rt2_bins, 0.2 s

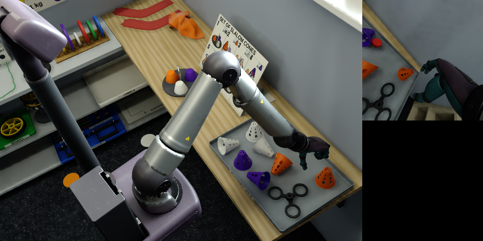R 587 -151 196, -2 -24 -97, 100 -6 -1, 68, tips 15 5 124, 23 88 125, 6 89 125, -10 40 66, -22 39 60. Base. Camera -121 -616 1434, 29 58 -76, 79 -60 -16

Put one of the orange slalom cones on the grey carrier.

0 149 124 109 120 128 125 75 128 128 128 128 128 128 128 128 128 128 128 128 128 128 128 128 128 128
